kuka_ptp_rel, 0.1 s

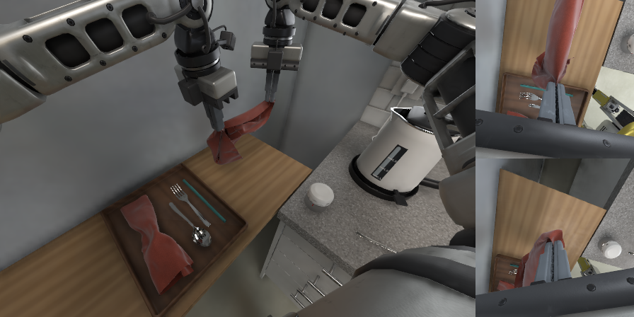R joints 104 45 -90 76 -79 103 -114, 506 -283 223, -6 3 -100, -55 -83 0, 2. L joints 97 -2 -77 74 -89 94 11, 436 -112 222, 7 -16 -99, -92 -40 0, 2. Torso joints 475. Base. Head -22 45. Camera 115 -30 441, 66 -27 -71, -37 -93 0

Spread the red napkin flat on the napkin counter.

R: PTP_REL {A1 0.47, A2 -2.11, A3 0.11, A4 -3.44, A5 0.01, A6 0.75, A7 -0.11}
R: GRIP(0.0)
L: PTP_REL {A1 0.76, A2 -0.21, A3 0.41, A4 -2.16, A5 0.36, A6 0.64, A7 -1.76}
L: GRIP(0.0)
